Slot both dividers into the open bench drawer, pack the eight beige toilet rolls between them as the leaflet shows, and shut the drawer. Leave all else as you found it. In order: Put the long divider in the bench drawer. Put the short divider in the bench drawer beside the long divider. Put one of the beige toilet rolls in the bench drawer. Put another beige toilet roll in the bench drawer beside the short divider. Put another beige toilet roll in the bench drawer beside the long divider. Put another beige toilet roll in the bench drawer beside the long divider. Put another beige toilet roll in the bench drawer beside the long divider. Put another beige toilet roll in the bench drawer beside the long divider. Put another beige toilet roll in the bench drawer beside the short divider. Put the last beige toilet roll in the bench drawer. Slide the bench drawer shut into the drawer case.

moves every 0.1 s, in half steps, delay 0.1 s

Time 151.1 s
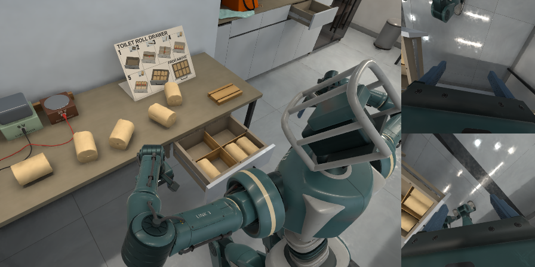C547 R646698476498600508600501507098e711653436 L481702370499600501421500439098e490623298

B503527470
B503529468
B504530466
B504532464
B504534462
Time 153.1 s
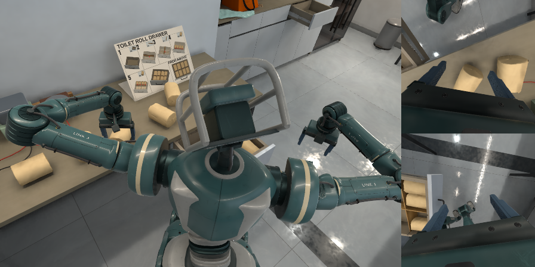C547 R633698426503600508586501449098e664653357 L437702432500600502400500494098e404623368

B503528469
B503526471
B503523474
B502521476
B502519479
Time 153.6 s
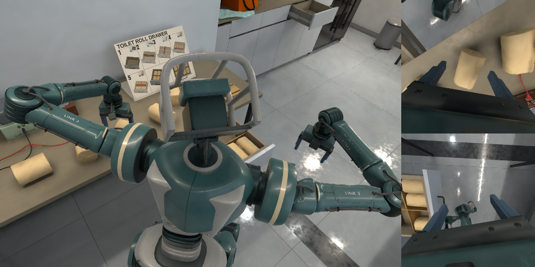C547 R626698418504600507579501439098e647653343 L433702448500600502400500507098e391623390

B502516482
B501513485
B501510488
B501508491
B500505495
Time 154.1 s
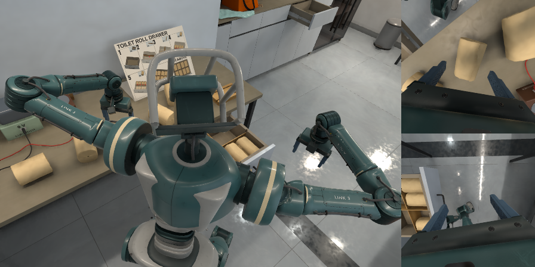C547 R624698414505600507576501435098e641653339 L432702454500600502401500512098e387623398

hold
hold
hold
hold
hold
L500508500
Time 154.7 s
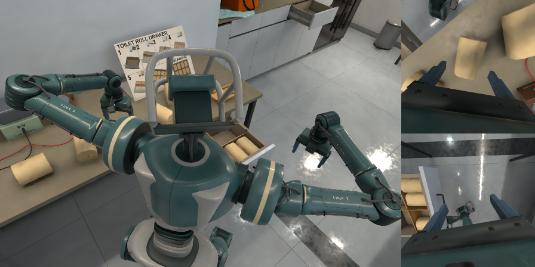C547 R623698414505600507576501434098e640653339 L432702455500600502401500512098e387623400

L500520500
L497534499
L496544498500500500503
L498544497
L499542498500500500497
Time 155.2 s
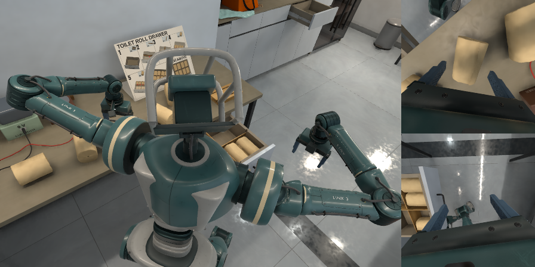C547 R623698414505600507576501434098e640653339 L432709455500600502401500512098e386625402

L500538500500500500497
L498534501500500500497
L500524500
L499514498
L500508500
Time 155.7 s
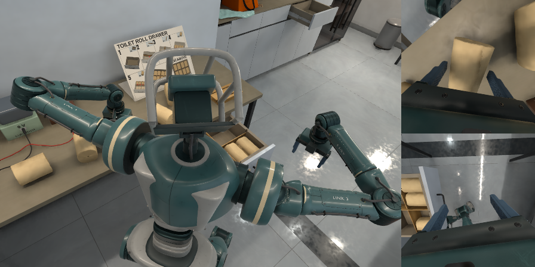C547 R623698414505600507576501434098e640653339 L432718455500600502401500512093e385629406

hold
L500500500
L500500500500500500497
L500500500500500500508
L500500500500500500497
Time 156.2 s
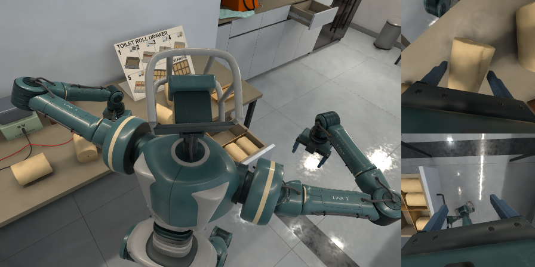C547 R623698414505600507576501434098e640653339 L432720454500600502401500512090e385629406

hold
hold
L500500500500500500497
hold
L500500500500500500497
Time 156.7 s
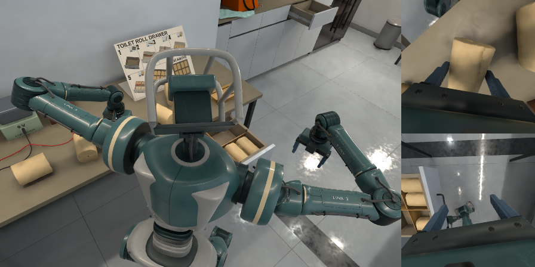C547 R623698414505600507576501434098e640653339 L432720454500600502401500512084e385629406

hold
L500500500500500500497
hold
L500500500500500500497
hold
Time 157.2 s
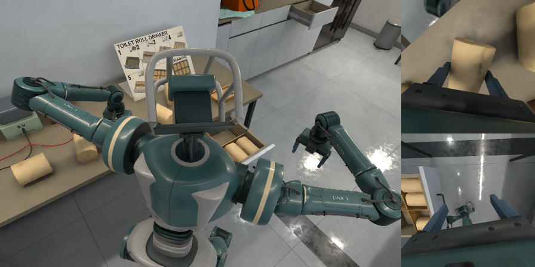C547 R623698414505600507576501434098e640653339 L432720454500600502401500512075e385629406

L500500500500500500497
hold
L500500500500500500497
hold
L500500500500500500497
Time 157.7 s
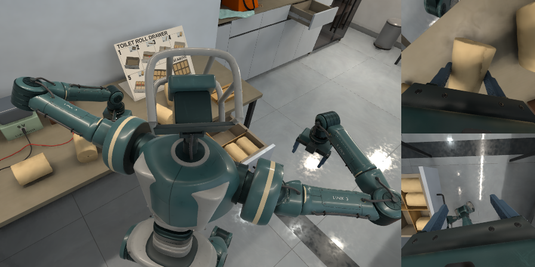C547 R623698414505600507576501434098e640653339 L432720454500600502401500512068e385629406

hold
L500500500500500500497
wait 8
Le496508498
Le487526492
Le485538488
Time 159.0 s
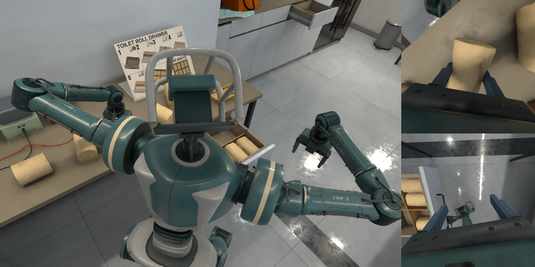C547 R623698414505600507576501434098e640653339 L432719454500600502401500512067e384632405

Le486538490
Le487536492
Le488534493
Le491532494
Le494530494
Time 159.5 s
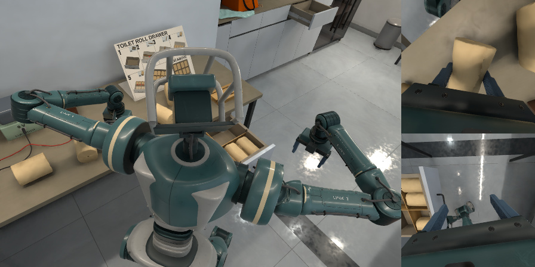C547 R623698414505600507576501434098e640653339 L432719454500600502401500512067e381640403

Le494528494
Le495526496
Le495524496
Le497522495
Le498522497
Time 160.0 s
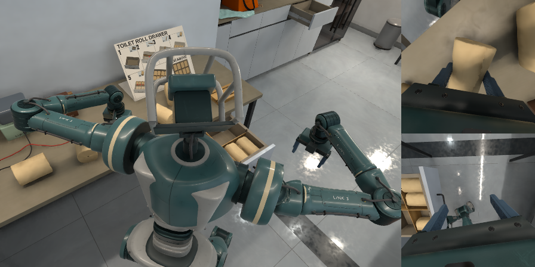C547 R623698414505600507576501434098e640653339 L432719455500600502401500512067e379647402

Le497522495
Le498520497
Re500496500 Le498520497
L500496500
L500492500
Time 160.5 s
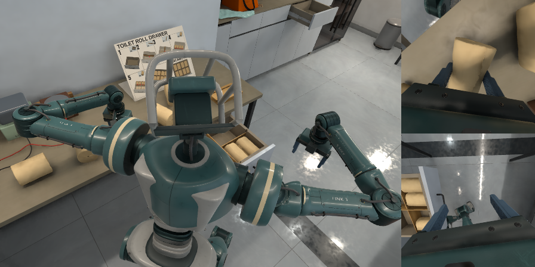C547 R623698414505600507575501434098e640653339 L432719454500600502401500512067e379653401

L499486498
L502476499
L508472494500498500500
L524472486500494500500
L540474478500492500500
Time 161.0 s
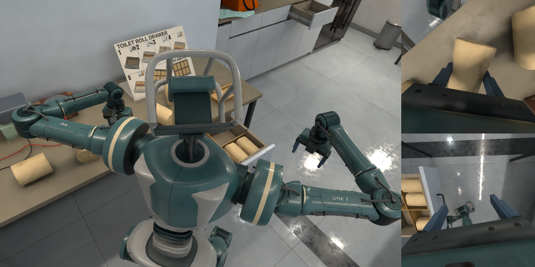C547 R623698414505600507576501434098e640653339 L434713453500600502401500510067e379653401

L551476468500492500500
L557476466500490500500
L559476465500488500500
L561480469500488500500
L569488478500488500500
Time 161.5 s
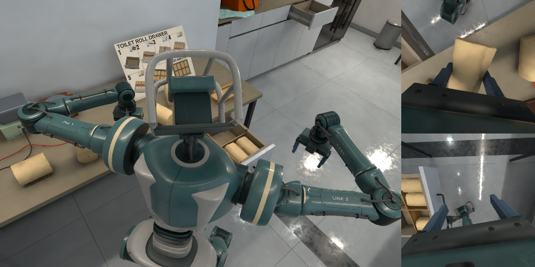C547 R623698414505600507576501434098e640653339 L448707445500600502400499501067e380655407

L578496486499486498500e537510591
Re500500500 L588502494497484499500e551508605
L593506498499482498500
L595508501500482500500e578508605
Re500500500 L595508501500482500500e586502596
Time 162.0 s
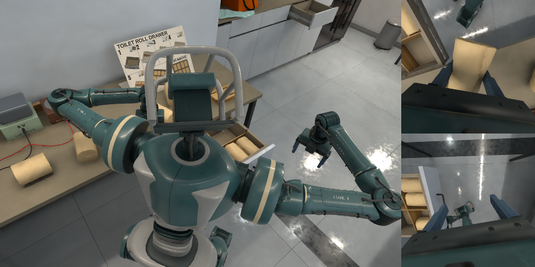C547 R623698414505600507576501434098e640652339 L474707443499600501401499485067e397658438

L595506501502480499500
L593506502502480499500e593508575
Re500498500 L593504502499482498500
L593504502499482498500
L592504501502482499500
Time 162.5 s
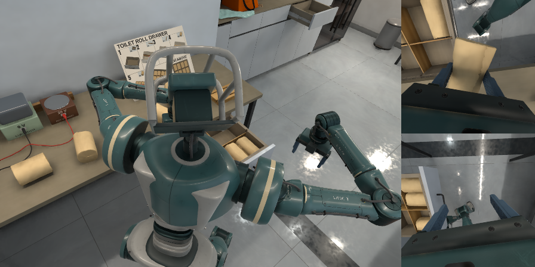C547 R623698414505600507576501434098e640653339 L500709444499600501405499467067e424658457

L592508501500482500500
L595506501499482498500
L595506501501482497500
L593506502502482499500
L587508504502484499500
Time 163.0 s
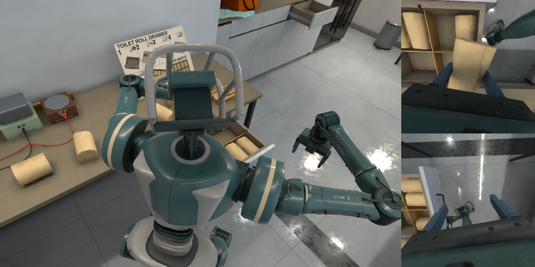C547 R623698414505600507576501434098e640653339 L525711444498600501413499451067e451661464

L579514502501486497500
L566522501499486498500
L556528501500488500500
L549532501502490499500
L544532501502492499500
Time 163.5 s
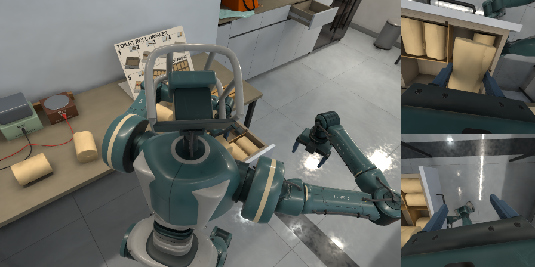C547 R623698414505600507576501434098e640653339 L542717445498600501419499442067e466664463

L537532502499492498500
L524534500
L512530499502498499500
L504522499
L502514499
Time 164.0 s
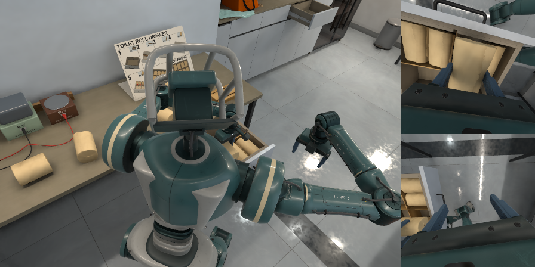C547 R623698414505600507576501434098e640653339 L549725445498600501422500438067e474669460

L500506500
hold
hold
L498506501
L498514501
L501524502
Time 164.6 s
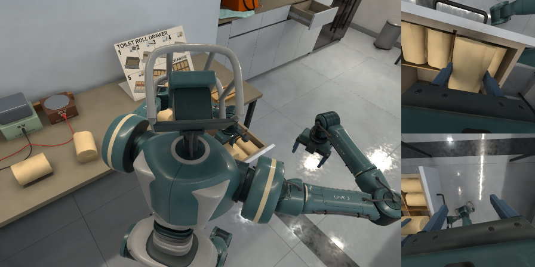C547 R623698414505600507576501434098e640653339 L549728445498600502422500438067e474671460

L501530502
L500536500
L500538500
L499538498
L500536500
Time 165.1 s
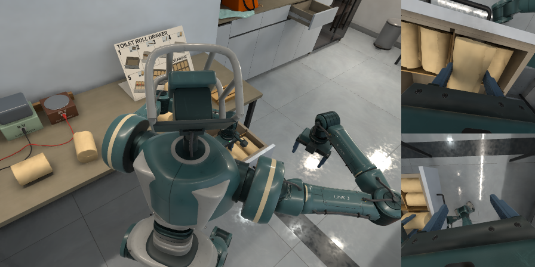C547 R623698414505600507576501434098e640653339 L549737445498600501422500438067e474676459

L499536498
L499536498
L500530500
L500524500
L500520500
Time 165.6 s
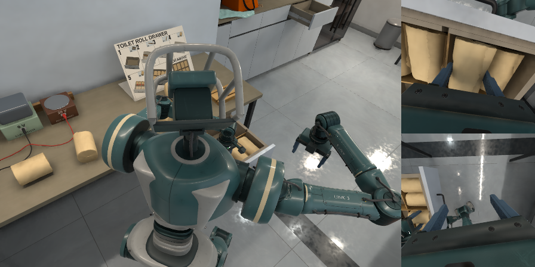C547 R623698414505600507576501434098e640653339 L549746445498600501422500438067e474680457

L499520498e502504499
L499516498
L500510500500500500508
hold
L500502500
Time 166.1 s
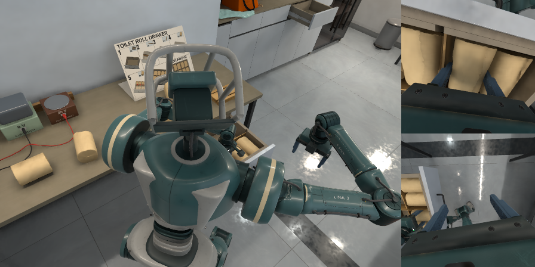C547 R623698414505600507576501434098e640653339 L549751445498600502422500438073e474682456

hold
hold
hold
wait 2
L500496500
L498488501
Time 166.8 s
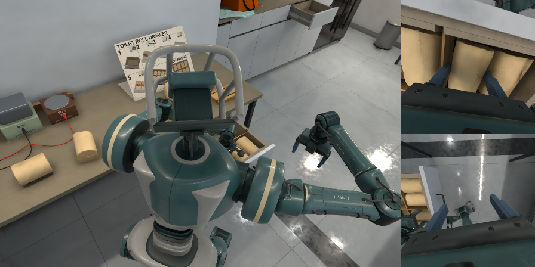C547 R623698414505600507576501434098e640653339 L549751445498600501422500438075e474682456

L497480499
L499476498
L500474500
L500472500500500500505
L498460501
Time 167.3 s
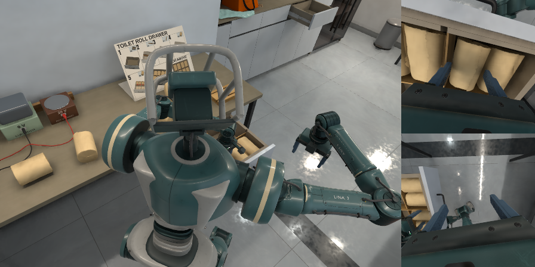C547 R623698414505600507576501434098e640653339 L548745445498600502422500438075e474680457

L498448504500500500506
L491442516500502500500e489464512
L483440528
L469444547501504502500
L456454563502508503505
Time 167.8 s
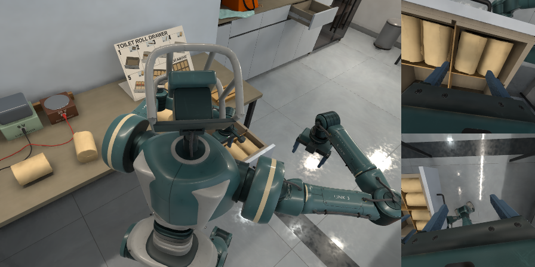C547 R623698414505600507576501434098e640653339 L546730449499600502421500439085e471672460

L449456571504510502500
L448456573503510501503
L448456573502508503500
L451456574502508503503
L450458572504508502500e459466503
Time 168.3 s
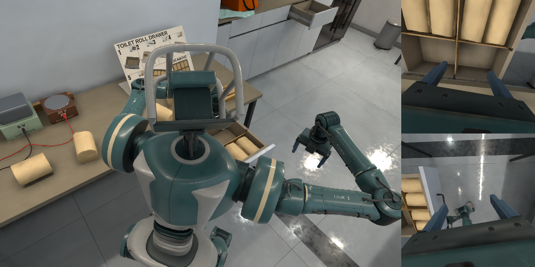C547 R623698414505600507576501434098e640653339 L532718469497600505416500446096e457664463

L450458572504508502500
L447460572504510502500
L447466572504510502500
L445480573504510502500
L445492573503510501505
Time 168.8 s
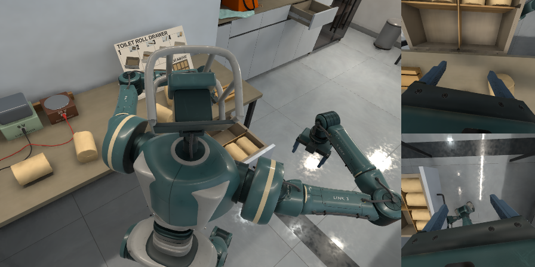C547 R623698414505600507576501434098e640654339 L518708489496600508411500454096e446657463

L444498574503510501500
L443500577504512502500e481490496
L442498575504512502497
L443498572504512502500
L443500572504510502500
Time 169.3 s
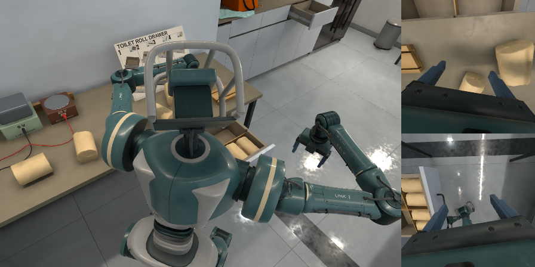C547 R623698414505600507576501434098e640652339 L502707509496599511407500464098e439655462

L444498571506510501500
L445502568506510501500
L449508563504510502500
L461518553
L472530541
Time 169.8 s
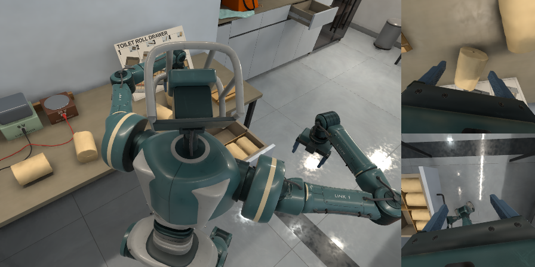C547 R623698414505600507576501434098e640652338 L486709529496599515404500473098e440656462

L482536527
L489536519
L493534512
L499534506
L499526503
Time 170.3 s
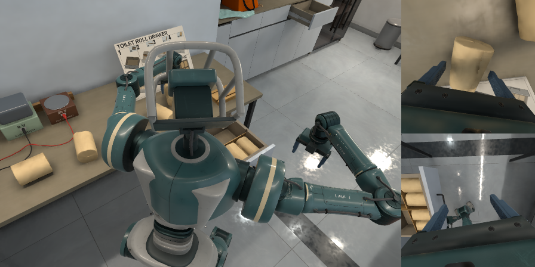C547 R623698414505600507576501434098e640652338 L483718534496599515404500473098e443661463

L499518503
hold
hold
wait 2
L500500500500500500497
L500500500500500500496
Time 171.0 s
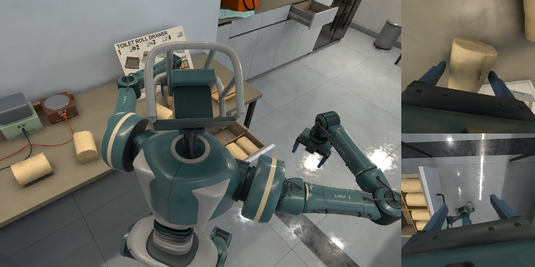C547 R623698414505600507576501434098e640652338 L483721534495599515404500472098e444662463

L500500500500500500508
L500500500500500500497
hold
hold
L500500500500500500497
